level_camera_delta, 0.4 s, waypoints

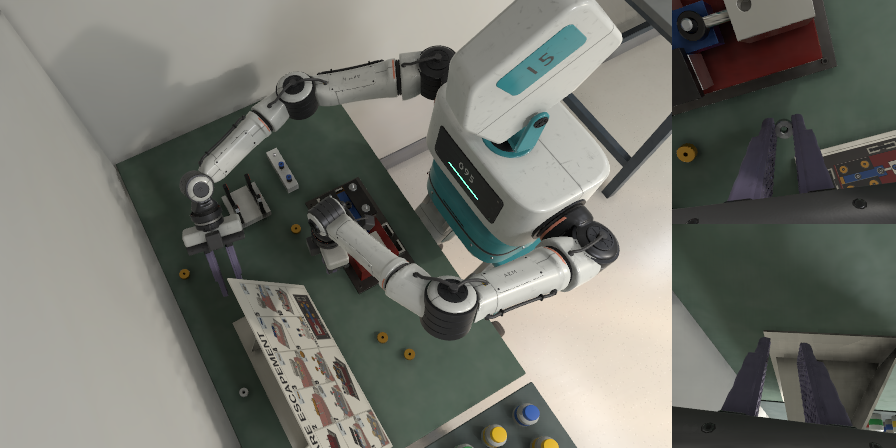R -257 1233 415, 22 75 -63, 95 0 32, 30. L -30 1224 469, 0 100 0, 35 0 -94, 18. Base. Camera 2118, -1 91 42, 100 1 0

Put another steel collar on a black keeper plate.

R500500500 L502415508500500500483 B500500500
